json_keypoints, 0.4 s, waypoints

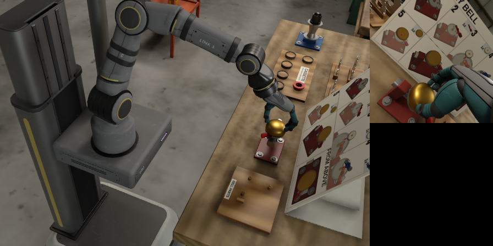R 518 127 109, -1 0 -100, 100 0 -1, 43, tips 13 12 104, 18 67 105, 4 68 105. Base. Camera 561 -701 855, -26 67 -70, 92 40 4
{"arm": {"points": [518.5, 126.8, 229.4, 486.2, 127.4, 109.6, 549.3, 127.4, 109.2], "thumb": [13.3, 11.9, 104.3], "index": [18.1, 67.1, 105.1], "middle": [3.5, 67.9, 104.7]}, "base": [0.0, 0.0, 0.000]}

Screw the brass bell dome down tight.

{"arm": {"points": [518.2, 127.6, 228.0, 506.6, 148.5, 108.0, 529.0, 107.0, 107.9], "thumb": [13.2, 13.6, 103.7], "index": [17.1, 64.1, 105.1], "middle": [3.4, 63.5, 105.4]}, "base": [0.1, -0.1, 0.000]}
